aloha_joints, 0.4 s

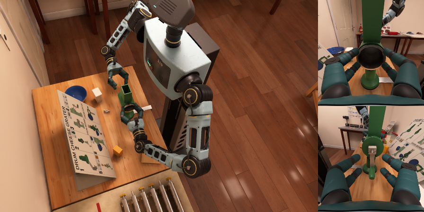R joints -54 52 6 114 137 -64 -39, 218 -177 131, 13 98 -15, 99 -12 11, 46, tips 19 -31 131, 19 32 131, -19 30 131, -19 -30 131. L joints 35 52 -92 106 -10 42 132, 247 -10 140, -17 -99 0, -99 17 2, 50, tips 19 33 130, 19 -33 131, -19 -33 131, -19 33 131. Torso joints 841. Base. Camera 548 602 1301, -33 -41 -85, -86 51 8
[0.604, 0.916, -1.605, 1.856, -0.179, 0.729, 2.306, 0.45, 0.019, 0.033, 0.130, 0.019, -0.033, 0.131, -0.019, -0.033, 0.131, -0.019, 0.033, 0.131, -0.938, 0.900, 0.097, 1.988, 2.395, -1.113, -0.683, 0.41, 0.019, -0.031, 0.131, 0.019, 0.032, 0.131, -0.019, 0.030, 0.131, -0.019, -0.030, 0.131, 0.841, 0.000, 0.000, 0.000]

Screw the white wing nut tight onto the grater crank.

[0.603, 0.914, -1.605, 1.859, -0.179, 0.725, 2.305, 0.31, 0.019, 0.013, 0.125, 0.025, -0.001, 0.120, -0.013, 0.000, 0.120, -0.013, 0.000, 0.120, -0.681, 1.114, 0.114, 2.004, 2.196, -1.363, -1.071, 0.41, 0.019, -0.031, 0.130, 0.019, 0.032, 0.131, -0.019, 0.030, 0.131, -0.019, -0.030, 0.131, 0.841, 0.000, 0.000, 0.000]
